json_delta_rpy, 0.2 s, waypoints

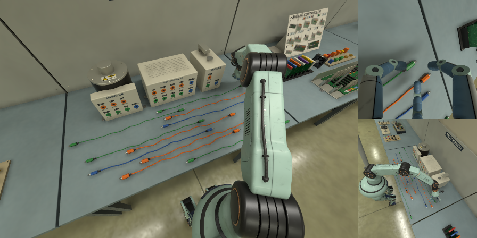R 568 -497 65, 10 -55 -83, -78 -56 28, 50, tips 0 -33 141, 28 16 141, -28 16 141. Base. Head -22 55. Camera 39 183 670, 53 -21 -82, -38 -93 0

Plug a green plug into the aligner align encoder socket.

{"arm": {"grip": 0.96, "thumb": {"thumb_x": 0.0, "thumb_y": -44.0, "thumb_z": 7.0}, "index": {"index_x": 41.0, "index_y": 24.0, "index_z": 6.0}, "middle": {"middle_x": -41.0, "middle_y": 24.0, "middle_z": 6.0}}, "base": {"forward": -0.1, "left": 0.0, "turn_left": 0.0}}
